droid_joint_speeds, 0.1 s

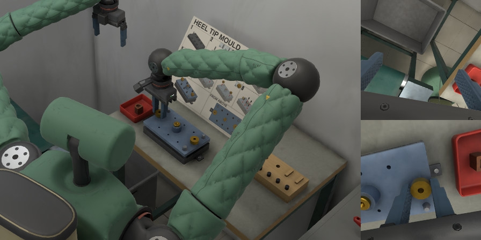R joints 128 13 -114 112 -58 66 97, 591 128 71, -1 0 -100, 24 97 0, 29. L joints 103 64 -79 103 100 -110 41, 719 439 183, 1 0 -100, 0 -100 0, 110. Torso joints 452. Camera -594 -631 1283, 65 37 -66, 54 -84 6

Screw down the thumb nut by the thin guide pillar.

[-0.05, 0.01, 0.04, 0.00, -0.04, 0.04, 0.03, 0.59, 0.00, 0.01, 0.00, 0.01, 0.00, 0.01, 0.00, 0.00, 0.004]
